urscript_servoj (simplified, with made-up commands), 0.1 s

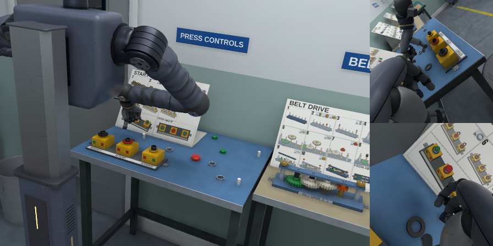R joints 47 21 -89 108 11 -79 77, 426 26 76, 0 0 -100, 97 25 0, 30, tips 16 16 107, 16 78 108, 6 43 74, -10 40 66, -21 39 59. L joints 32 72 -48 86 129 -81 -102, 398 360 171, -5 -26 -97, 16 95 -26, 19, tips 15 -23 125, 15 -70 125, 6 -43 74, -10 -41 66, -22 -39 59. Torso joints 789. Camera -843 -676 700, 88 30 -38, 36 -93 8
right: servoj([0.8172, 0.3606, -1.5609, 1.8790, 0.1975, -1.3722, 1.3518])
right: rq_move(176)
right: set_thumb([0.016, 0.016, 0.107])
right: set_index([0.016, 0.078, 0.108])
right: set_middle([0.006, 0.043, 0.074])
right: set_ring([-0.010, 0.040, 0.066])
right: set_little([-0.021, 0.039, 0.059])
left: servoj([0.5562, 1.2613, -0.8378, 1.4973, 2.2436, -1.4133, -1.7875])
left: rq_move(204)
left: set_thumb([0.015, -0.023, 0.125])
left: set_index([0.015, -0.070, 0.125])
left: set_middle([0.006, -0.043, 0.074])
left: set_ring([-0.010, -0.041, 0.066])
left: set_little([-0.022, -0.039, 0.059])
set_torso([0.789])

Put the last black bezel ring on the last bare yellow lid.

right: servoj([0.7952, 0.3530, -1.5725, 1.8111, 0.1587, -1.3513, 1.4011])
right: set_thumb([0.015, 0.015, 0.106])
left: servoj([0.5558, 1.2608, -0.8378, 1.4961, 2.2437, -1.4137, -1.7885])
left: set_ring([-0.010, -0.040, 0.065])
left: set_little([-0.021, -0.039, 0.059])
